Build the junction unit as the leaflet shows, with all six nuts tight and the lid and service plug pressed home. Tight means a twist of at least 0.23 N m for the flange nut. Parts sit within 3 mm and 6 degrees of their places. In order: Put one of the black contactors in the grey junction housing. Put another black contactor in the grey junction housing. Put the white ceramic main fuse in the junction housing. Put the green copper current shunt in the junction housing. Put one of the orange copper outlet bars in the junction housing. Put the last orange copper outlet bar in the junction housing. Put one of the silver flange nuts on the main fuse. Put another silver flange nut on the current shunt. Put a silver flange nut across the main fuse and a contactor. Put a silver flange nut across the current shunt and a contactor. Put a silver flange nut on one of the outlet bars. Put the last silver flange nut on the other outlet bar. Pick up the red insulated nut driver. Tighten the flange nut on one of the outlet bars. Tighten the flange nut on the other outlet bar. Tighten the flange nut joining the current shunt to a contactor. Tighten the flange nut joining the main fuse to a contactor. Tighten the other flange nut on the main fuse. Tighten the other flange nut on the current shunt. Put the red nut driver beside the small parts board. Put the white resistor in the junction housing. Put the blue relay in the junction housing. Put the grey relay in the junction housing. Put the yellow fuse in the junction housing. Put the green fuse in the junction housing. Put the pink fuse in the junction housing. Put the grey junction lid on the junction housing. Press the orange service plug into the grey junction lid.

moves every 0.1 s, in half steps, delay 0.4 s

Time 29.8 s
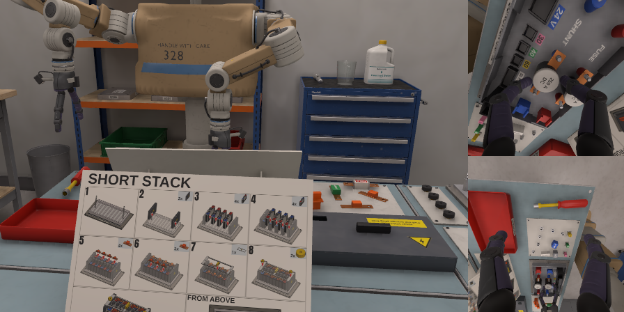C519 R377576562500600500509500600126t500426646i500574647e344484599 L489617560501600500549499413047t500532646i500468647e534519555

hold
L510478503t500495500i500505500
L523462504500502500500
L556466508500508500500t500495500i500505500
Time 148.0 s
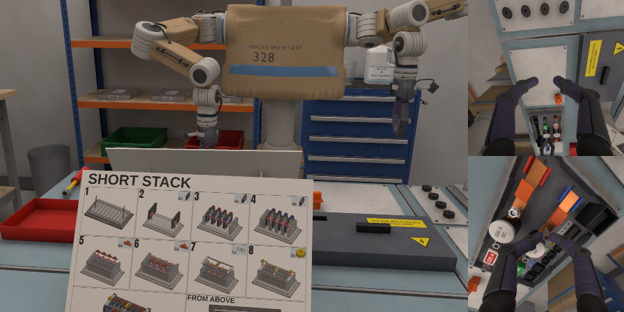C519 R479615561500600500454500589008t500487646i500512646e436519577 L613576538500600500486500401024t500520646i500480646e655489567

hold
hold
hold
hold
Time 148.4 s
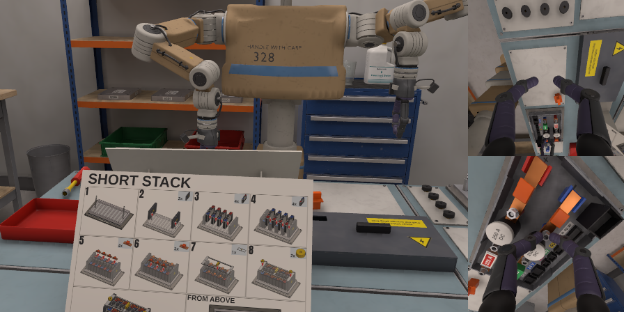C519 R479617561500600500454500589008t500487645i500512646e436520577 L613576538500600500486500401024t500520646i500480646e655489567

hold
R496498505
hold
hold
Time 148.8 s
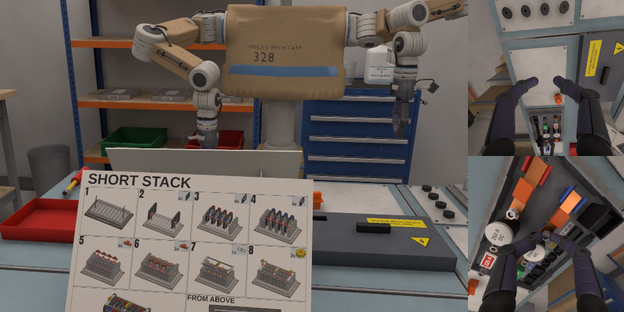C519 R479617561500600500454500589008t500487645i500512646e436520577 L613576538500600500486500401024t500520646i500480646e655489567

hold
R499498502499538502500
R499498502499578502500
R500498503500600500500e500510503
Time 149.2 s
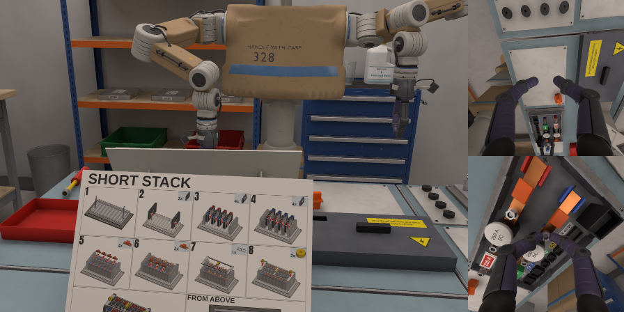C519 R479617561500600500454500589008t500487646i500512646e436520577 L614576538500600500486500401024t500520646i500480646e655489567

R499498504500606500500
R499498502500606500500
R497500503500598500500
R499498502500562500500
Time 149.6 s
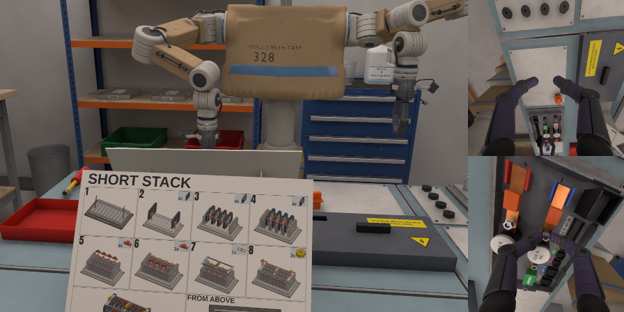C519 R479617561500600500500500600008t500487646i500512646e436522578 L614576538500600500486500401024t500520646i500480646e655489567

R499498502500522500500
hold
hold
Rt500506498i500491497
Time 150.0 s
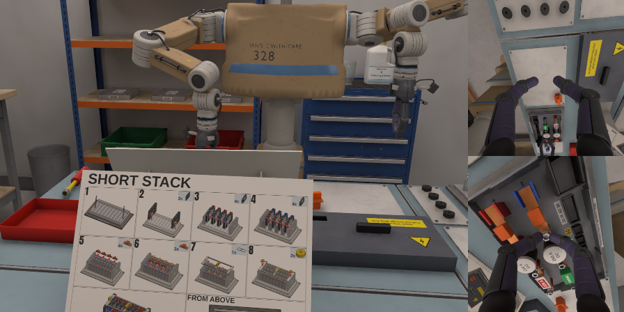C519 R479617561500600500561500579008t500488645i500512646e435525579 L614576538500600500486500401024t500520646i500480646e655489567

Rt500502499i500497499
Rt500499500i500501500
Rt500497500i500503500
Rt500496500i500503500
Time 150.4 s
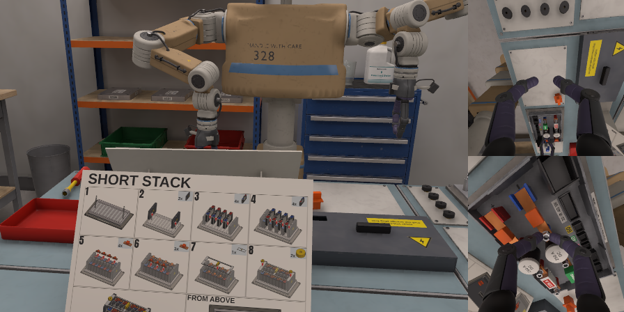C519 R479617561500600501563500578008t500488646i500512646e435525579 L614576538500600500486500401024t500520646i500480646e655489567

R500498503
hold
Rt500499500i500501500
Rt500499500i500501500
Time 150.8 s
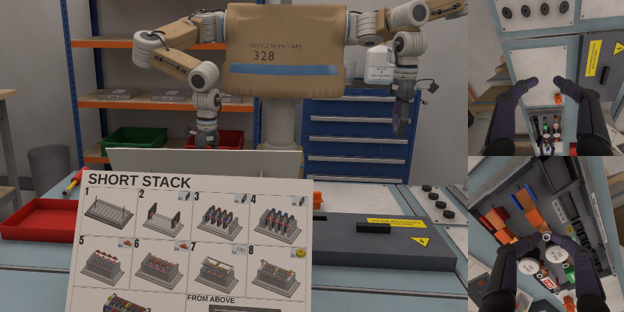C519 R479617561500600500563500578014t500485646i500515646e435525579 L613576538500600500486500401024t500520646i500480646e655489567

Rt500499500
Ri500501500
Rt500499500
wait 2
R488480505500502500500t500488500i500512500e493474499
R470464511500506500500t500487500i500513500e476456506
R437470523500516500500i500512500e449468530
R402486533500524500500e423482558
R381494539500528500500
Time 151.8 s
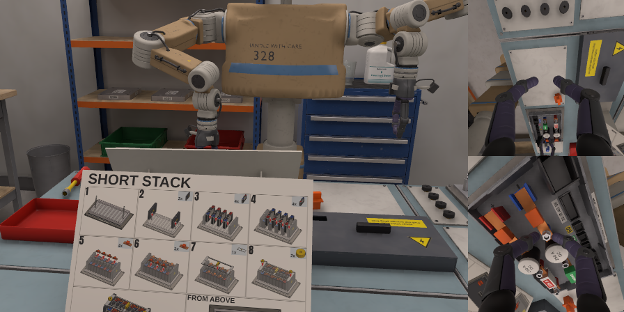C519 R479617561500600501563500578020t500481646i500518647e434523579 L613576538500600500486500401024t500520646i500480646e655489567

R372498541500530500500
R372498541500530500500
R372498541500530500500
R369498542500530500500
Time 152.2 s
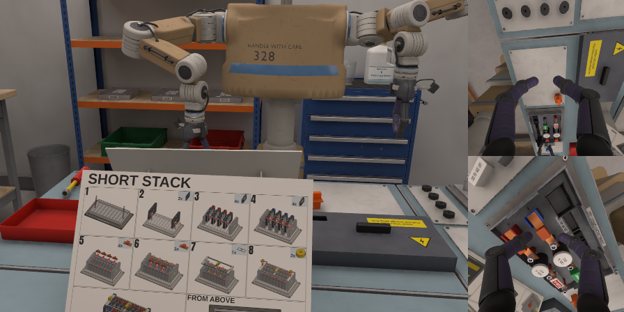C519 R463612566500600500573500569045t500469646i500530647e419517591 L614576538500600500486500401024t500520646i500480646e655489567

R372498541500530500500
R373498540502530501500
R372498541500530503500
R375496541499530502500
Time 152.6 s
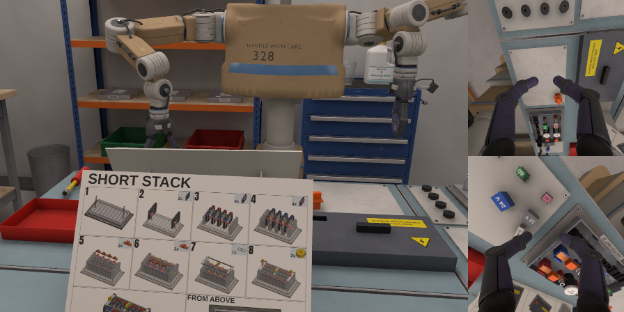C519 R434612575500600500586500551046t500469646i500531647e404516615 L613576538500600500486500401024t500520646i500480646e655489567

R375496541499530502500
R375496541500530503500
R380498538500528503500
R396498531500524503500
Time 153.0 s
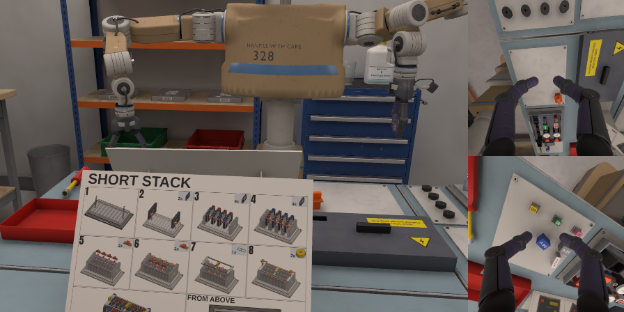C519 R406612584501600500595499530046t500469646i500531647e400515631 L613576538500600500486500401024t500520646i500480646e655489567

R414502528500520503500
R452512517500512503500
R478518508500506503500
R496516502
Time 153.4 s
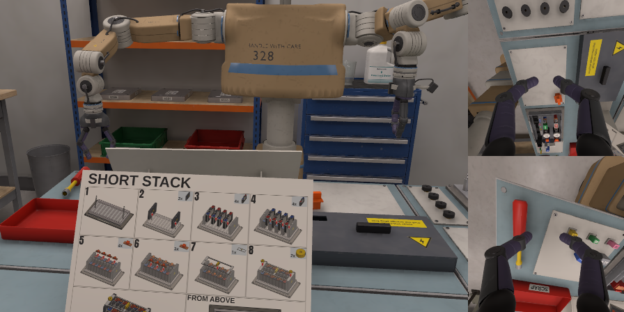C519 R379612593501600500600499508046t500469646i500531647e400515634 L613576538500600500486500401024t500520646i500480646e655489567

R502510501
R503504500
hold
R503498503
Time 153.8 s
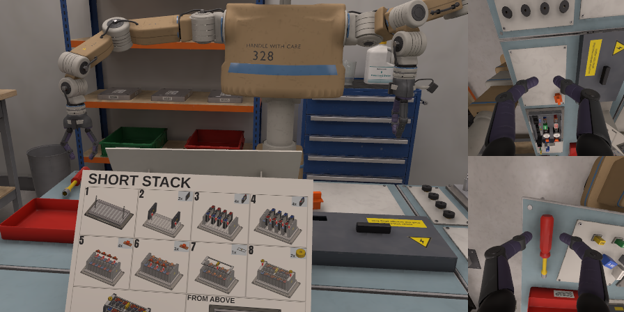C519 R369616596501600500600499500046t500469646i500531647e400517631 L613576538500600500486500401024t500520646i500480646e655489567

R503498503
hold
hold
hold
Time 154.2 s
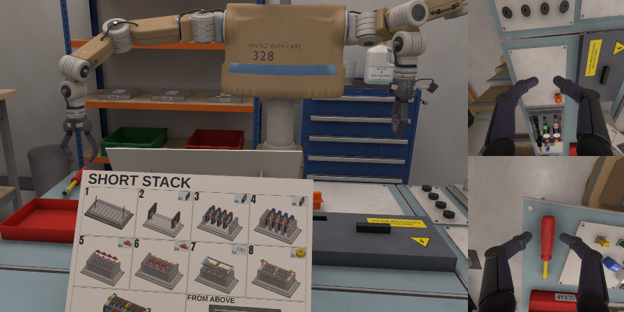C519 R369617596500600500600500500046t500469646i500531647e401518630 L613576538500600500486500401024t500520646i500480646e655489567

hold
R504496501
R507496501
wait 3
R504510501
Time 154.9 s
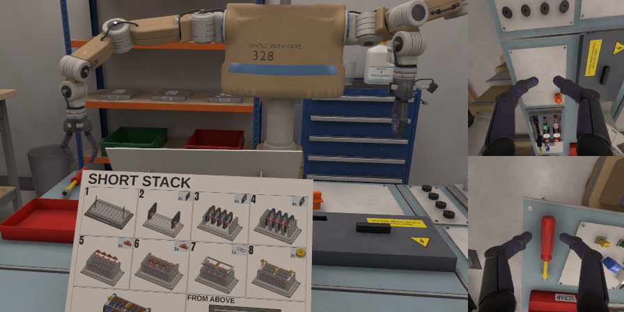C519 R370617596500600500600500500046t500469646i500531647e401518630 L613576538500600500486500401024t500520646i500480646e655489567

R506526499
R506534499
R504534501
R504528501
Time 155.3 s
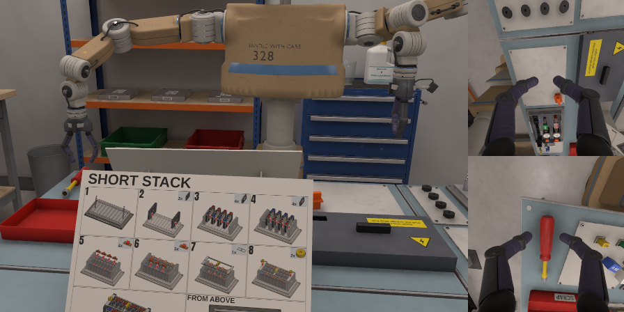C519 R370619596500600500600500500046t500469646i500531647e401518630 L613576538500600500486500401024t500520646i500480646e655489567

R503522503e506508484
R503512503
hold
hold
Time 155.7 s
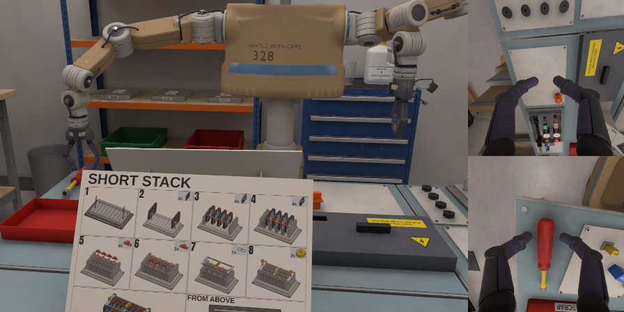C519 R371626595500600501600500500046t500469646i500531647e402522626 L613576538500600500486500401024t500520646i500480646e655489567

hold
Rt500504500i500495500
hold
Rt500504500i500495500
Rt500504500i500495500
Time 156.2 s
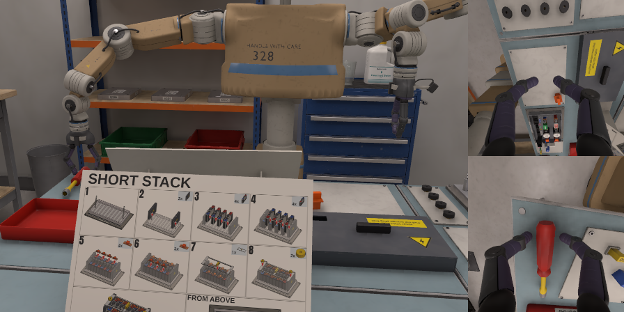C519 R371628596500600500600500500046t500469646i500531647e402522625 L613576538500600500486500401024t500520646i500480646e655489567

Rt500504500i500495500
Rt500504500i500495500
Rt500504500i500495500
Rt500504500i500495500
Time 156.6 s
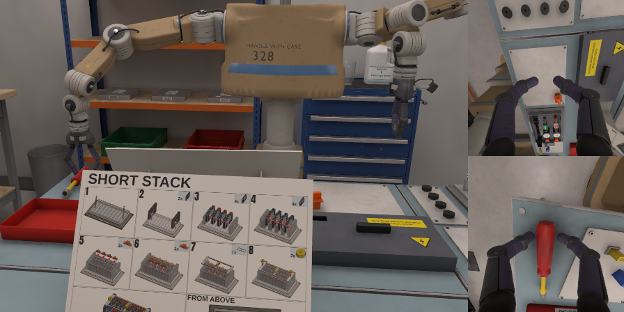C519 R371628595500600500600500500036t500473646i500526647e402522625 L613576538500600500486500401024t500520646i500480646e655489567

Rt500499500i500495500
Rt500502499i500496498
Rt500505498i500492497
hold
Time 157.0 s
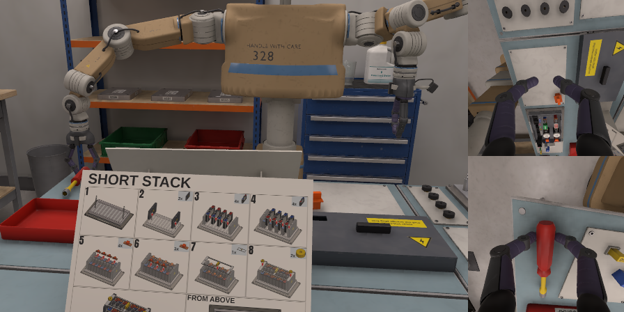C519 R371628596500600500600500500027t500477646i500521647e402522625 L613576538500600500486500401024t500520646i500480646e655489567

Rt500506499
hold
hold
R503474497
R502452491
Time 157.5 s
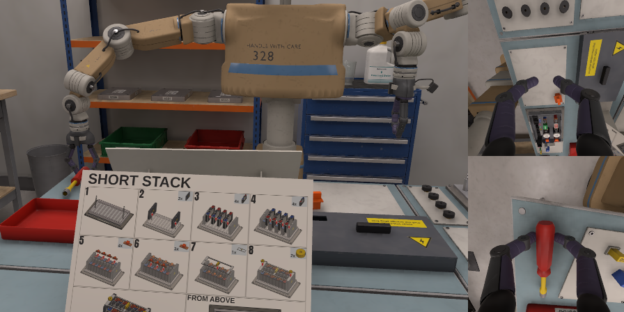C519 R371628596500600500600500500026t500477645i500520646e402522625 L613576538500600500486500401024t500520646i500480646e655489567

R501430483
R504416477
R503412466497500500500
R503414456493500499500
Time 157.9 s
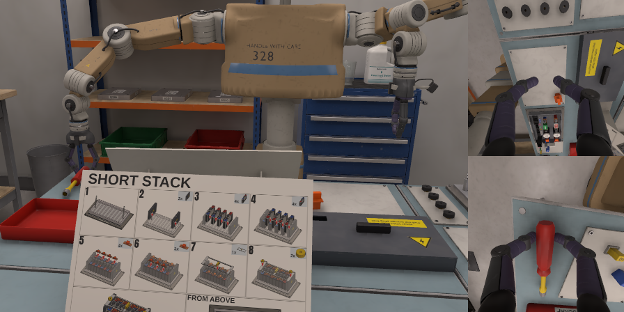C519 R371625595500600500600500500026t500478646i500520646e401520627 L613576538500600500486500401024t500520646i500480646e655489567

R504420446487502500500
R504426439484502500500
R504438433482500500500
R503444424480500499500
